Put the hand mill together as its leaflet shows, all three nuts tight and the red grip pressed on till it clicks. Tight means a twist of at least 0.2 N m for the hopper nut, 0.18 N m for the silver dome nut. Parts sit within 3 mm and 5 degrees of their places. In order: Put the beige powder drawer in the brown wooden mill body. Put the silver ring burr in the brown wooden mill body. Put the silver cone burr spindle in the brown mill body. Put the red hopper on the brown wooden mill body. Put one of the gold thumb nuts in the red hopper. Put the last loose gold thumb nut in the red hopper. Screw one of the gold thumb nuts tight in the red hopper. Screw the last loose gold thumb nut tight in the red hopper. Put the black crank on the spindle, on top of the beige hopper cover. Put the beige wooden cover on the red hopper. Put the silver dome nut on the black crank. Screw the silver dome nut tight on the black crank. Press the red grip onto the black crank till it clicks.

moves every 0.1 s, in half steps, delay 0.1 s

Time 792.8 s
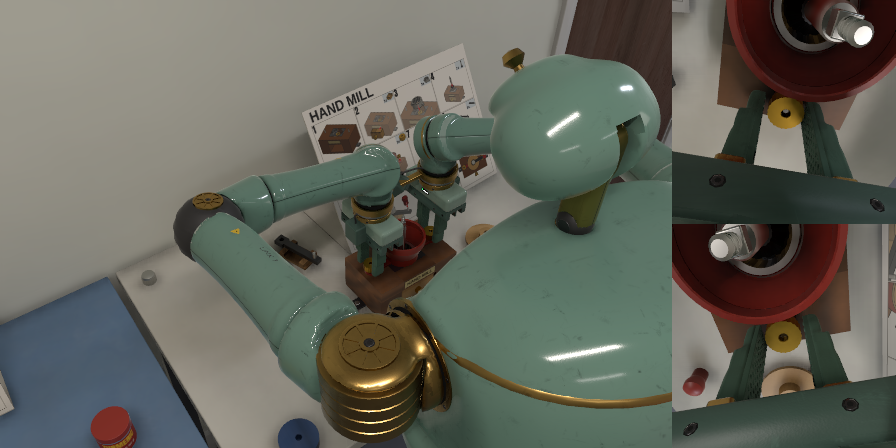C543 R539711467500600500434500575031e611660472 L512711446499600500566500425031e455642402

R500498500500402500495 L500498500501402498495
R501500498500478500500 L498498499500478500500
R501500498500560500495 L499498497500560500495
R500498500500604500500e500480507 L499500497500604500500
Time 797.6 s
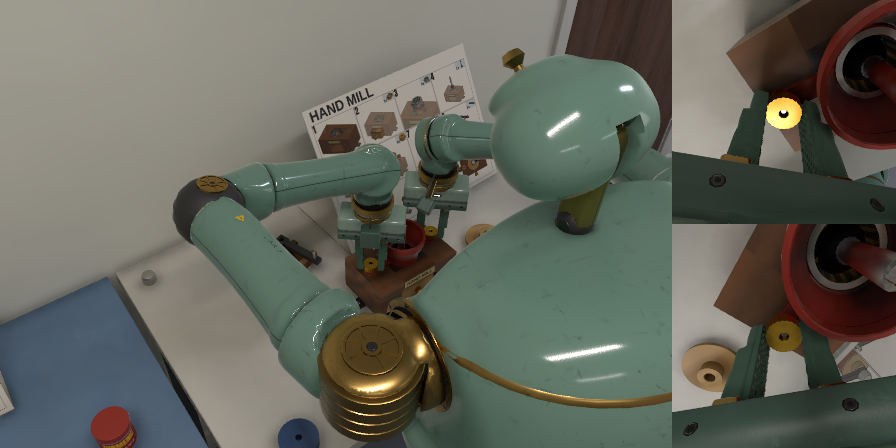C543 R539711467499600501401499513026e611665470 L512711446500600500599500486026e456637403

R498500499498574499500 L500500500500574500500
R498500499500592500500 L500500500500592500500
R499500497500590500500 L498500499500588500500
R499500497499558502500 L498500499500556500500
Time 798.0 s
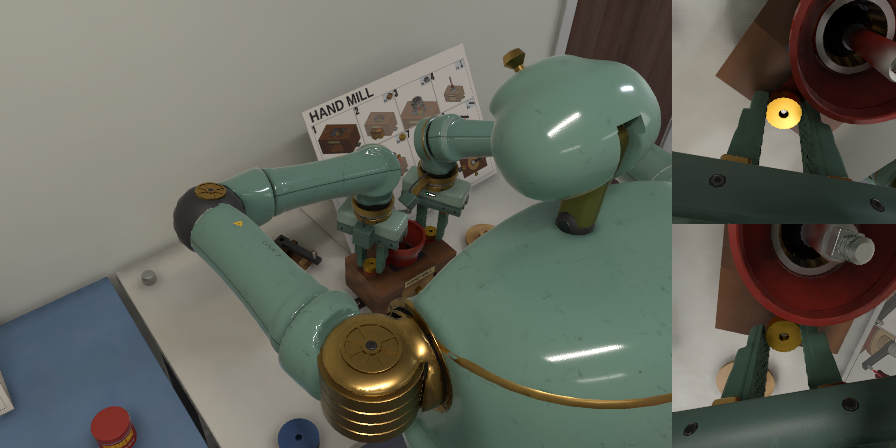C543 R539711467500600501420500561026e611660472 L513711446500600500579500439026e455641402

R499500497499522502500 L498500499500522500500
Re499506497
hold
hold
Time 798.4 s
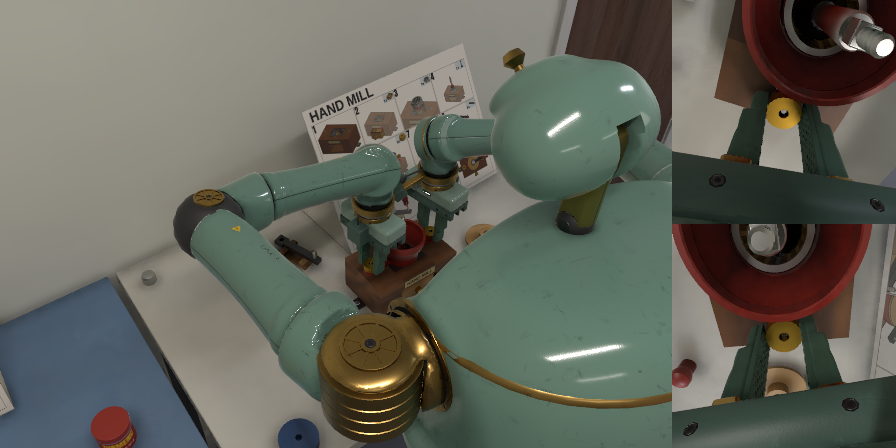C543 R539711467500600501432499573026e611660472 L513711446500600500567500426026e455642402

R498498499500534500500 L498500499500534500500
R498500499500564500500 L498500499500564500500
R499500497500552500500 L498500499500550500500
hold
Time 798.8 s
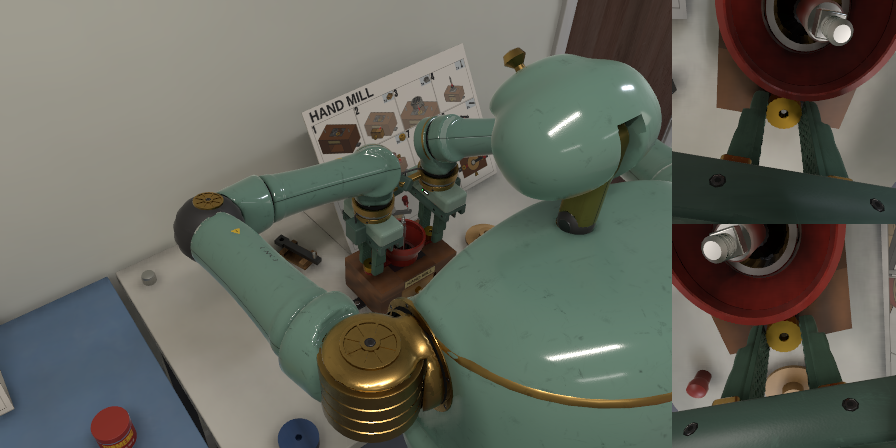C543 R539711467500600501455499589026e611658472 L513711446500600500544500410026e455644402

hold
L498500499499500502500
hold
hold
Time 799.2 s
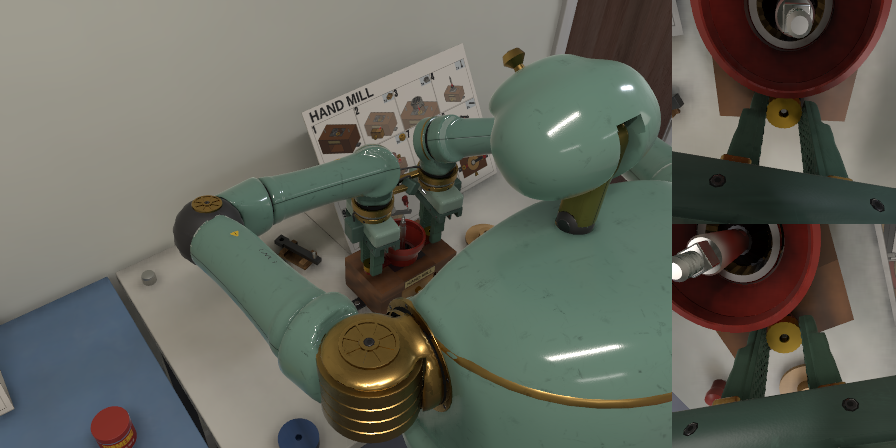C543 R539711467500600501458499591026e611658472 L513711446500600500541500409026e455644402

R501498498499536502500 L498500499500534500500
R501498498499564502500 L498500499500564500500
R501500498498550499500 L500500500500552500500
R501500498498520499500
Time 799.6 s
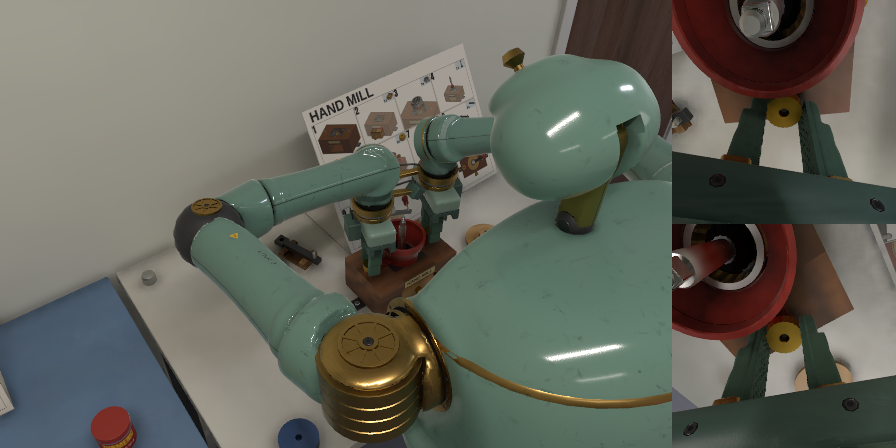C543 R539711467499600501480499598025e611657473 L512711446500600500520500402025e455645401

hold
hold
R501498498500536500500e500500500 L500500500500536500500
R501500498500566500500 L500500500500564500500
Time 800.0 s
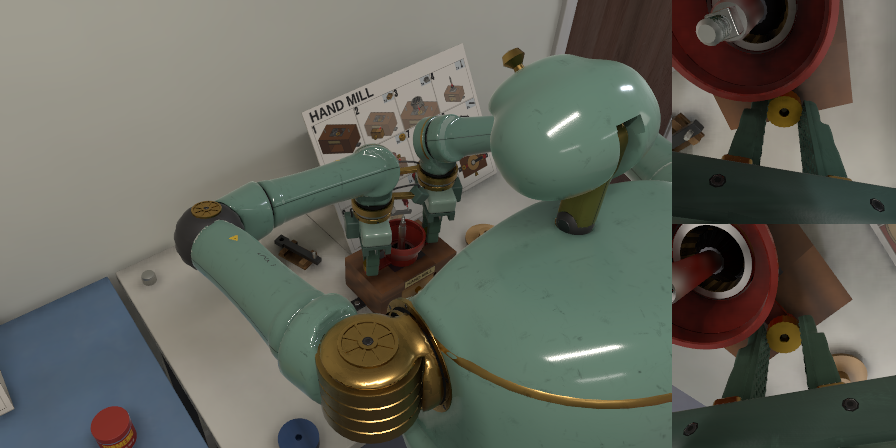C543 R539711467500600501488499599025e611656473 L512711446500600500511500401025e455646401

R501500498500552500500 L500500500500552500500
hold
hold
hold
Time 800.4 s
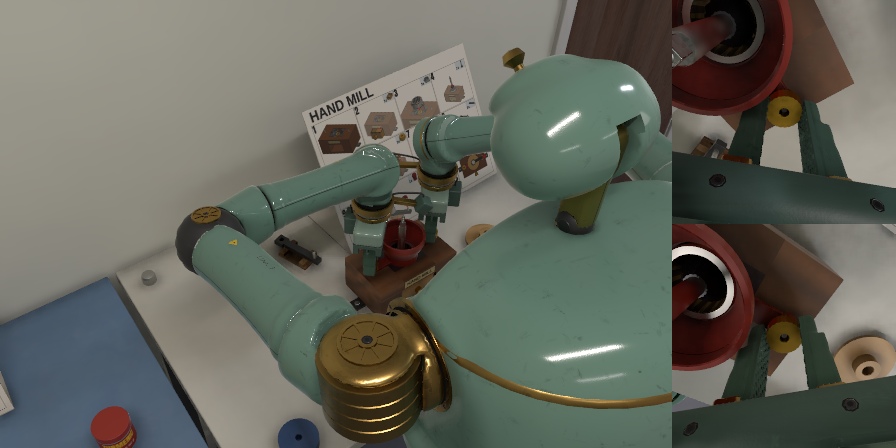C543 R539711467500600501518499598025e611655473 L512711446500600500480500402025e455648401

R501498498499502502514 L500500500502502501514
R501498498499502502507 L500500500502502501507
hold
hold
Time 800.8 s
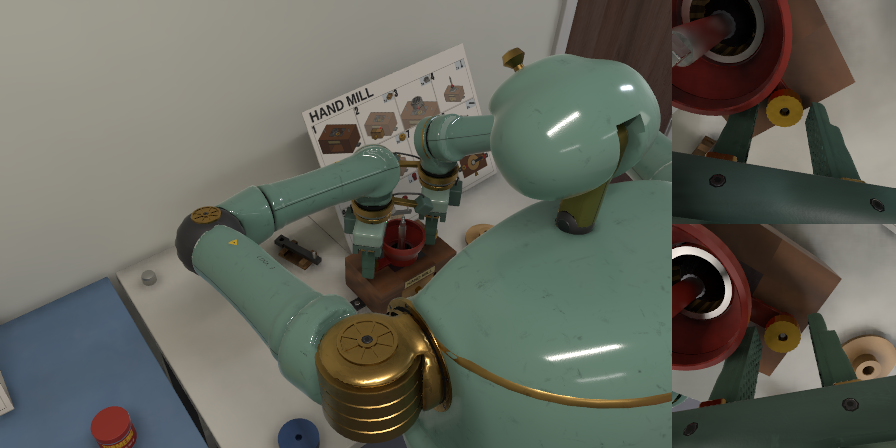C543 R539711467499600500519500598032e611655473 L512711447500600500480500402032e455648401

R501488498 L501488498
R501466498 L501468498
R508442503501502498500 L496444502500502500500
R519426508501502498503 L490422508498504499500e494456498
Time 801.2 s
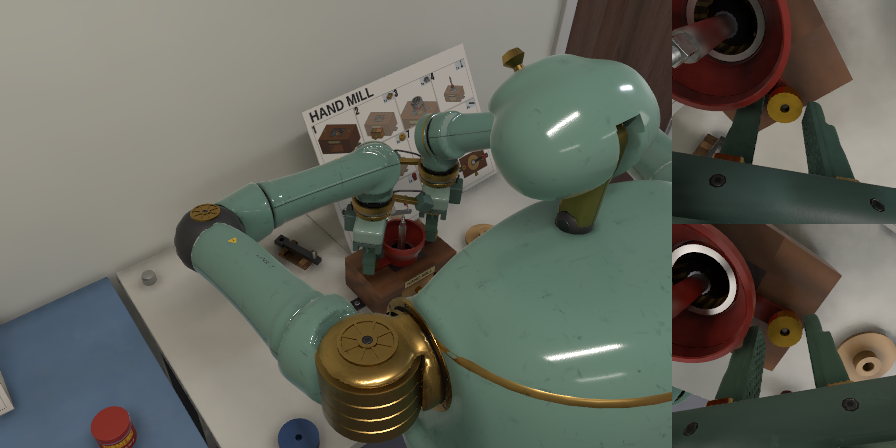C543 R539708467499600500519500598032e611653473 L512708447499600501479500402032e454646401

R542448516498504499509 L470436524498510499503
R568500528498508499500 L444476542500520500500
R582544535500510500507 L429516554500526500504
R585562539500508500500 L425538556500526500500
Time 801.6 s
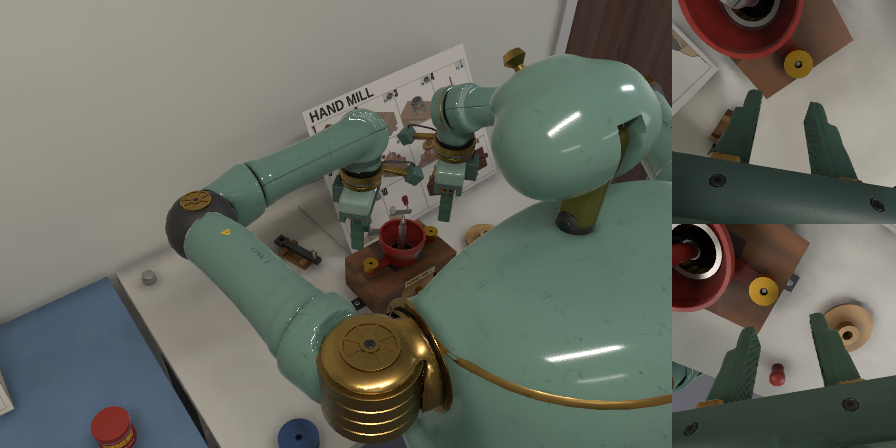C543 R550701471500600500524500597048e624648473 L504697453500600500469500405036e453643400

R586562537500508500507 L427548553502526501500
R585562534500508500500 L428552551502526501500
R574556529500508500503 L428556551502524501503
R558546524500506500500 L430558552502524501500
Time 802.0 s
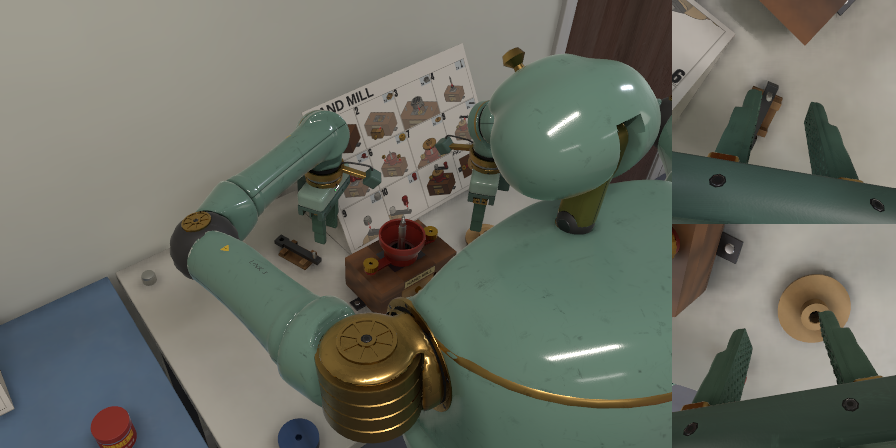C543 R567714479500600500529500596058e640655468 L489707464500600500452500412039e454652400

R537528517501504498500 L437552545502522501500
L452540533502516501500
R503502499 L470526521503510502500
L489512510
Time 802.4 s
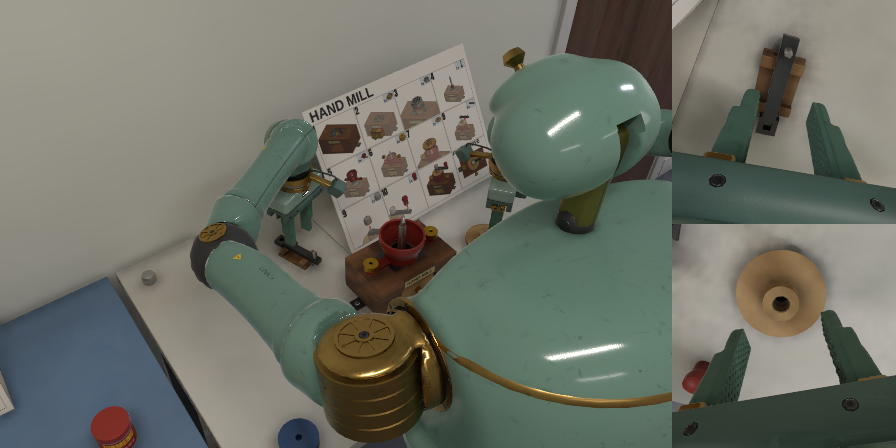C543 R574719482500600500532500595058e644656466 L478716472500600499441499419039e458657402

hold
L500500500
hold
hold
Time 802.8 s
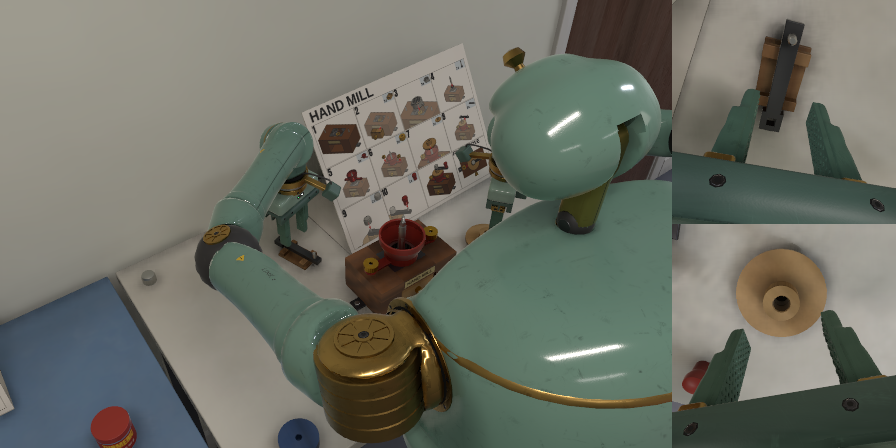C543 R574719482500600500532499595058e644656466 L477718474500600501440500420039e459657402

hold
R497506501 L502508501
R492516502499500502500 L502518504
R488532504 L501534506499502497500
R487542506 L501542506
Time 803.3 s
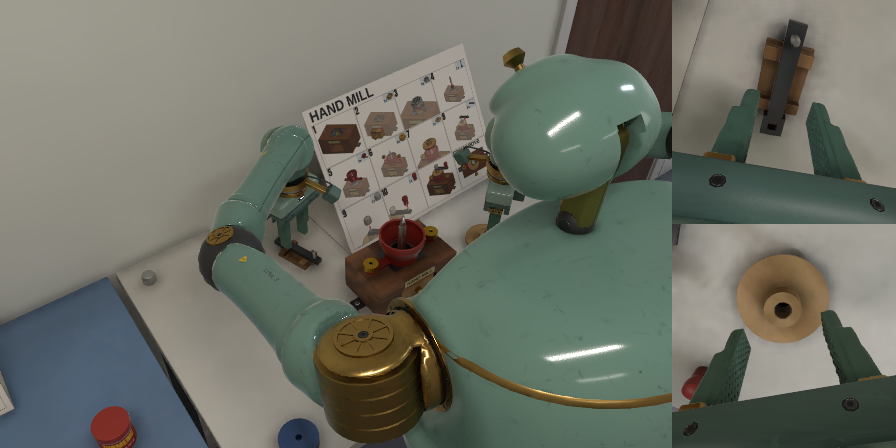C543 R573722482500600500532500595058e643657466 L477721474500600501440500420039e460658403

R491540503 L501538503
R497526501 L500524500502500501500
R501512498 L501510498
hold
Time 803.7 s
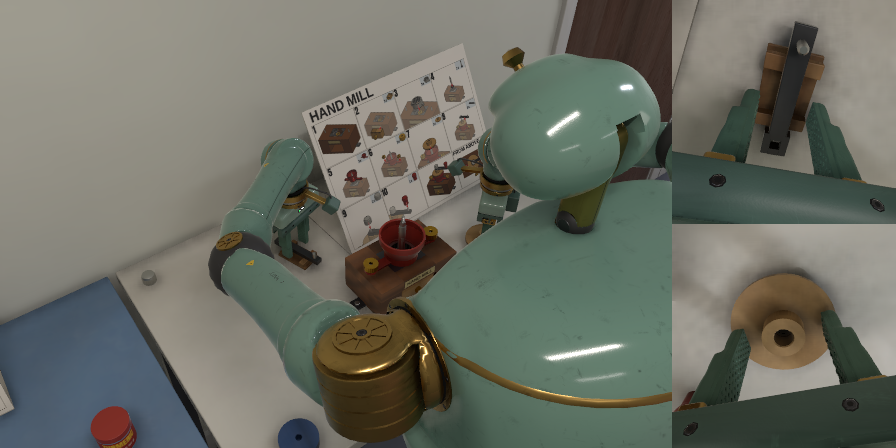C543 R571729483500600500532500595058e640661466 L477728475501600501439501421039e463662403

hold
R500498500500502500460 L500500500500500500461
R500498500500502500460
R501498498500500500460
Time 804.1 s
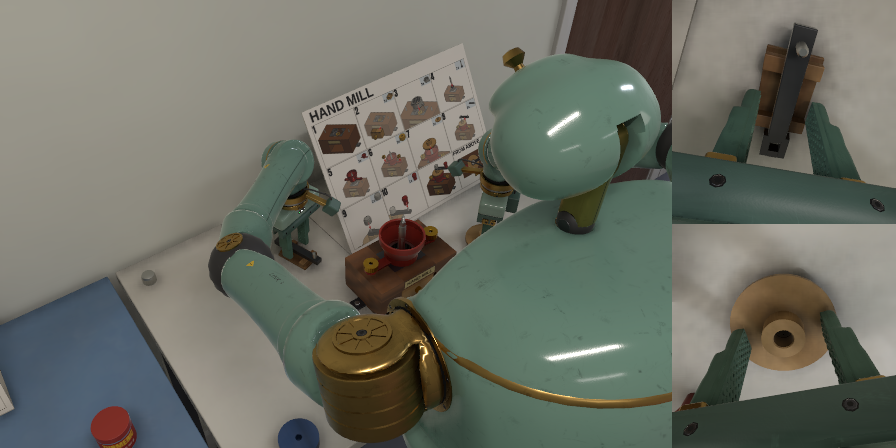C543 R571729483500600500532500595032e640661466 L477728475501600501439501421014e463662403

R501500498500500500469
hold
hold
R497478498 L499480494
R492456495 L499460487
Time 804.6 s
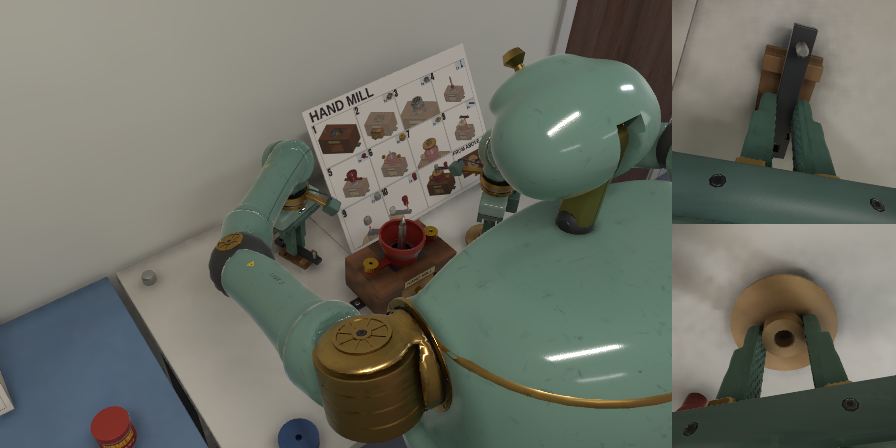C543 R571728483500600500533500595031e640661466 L477727475500600501439501421014e462662403

R477432485 L494446462
R461420475 L488442437
R450412470 L485442421
R446414469 L484444418
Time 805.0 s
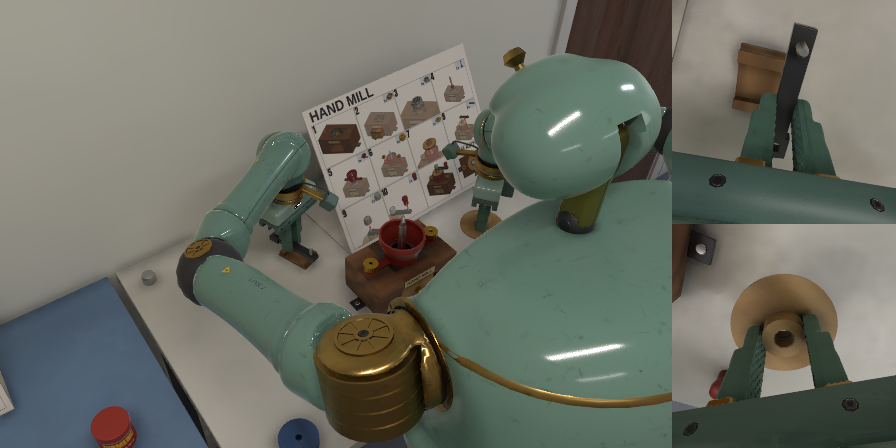C543 R564712479499600500533500595031e636653470 L475715464500600502439502421014e450658394

R444418468 L484444418
R442420464500502500500 L485444416
R440422463e437456516 L485446416
R436426463 L486446419
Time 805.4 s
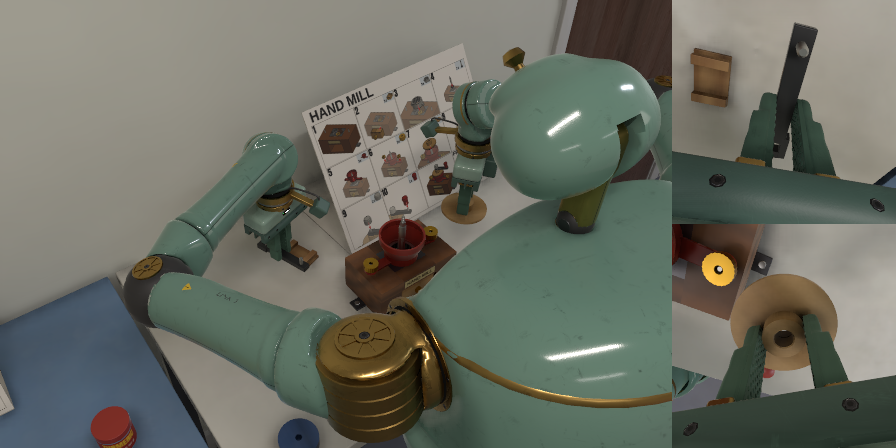C543 R553697473499600500534500594031e627646473 L472705449500600502439502421014e441653384

R433432461 L488456435
R429438458500502500500 L493468452
R424452455 L496482473
R420468455500502500500
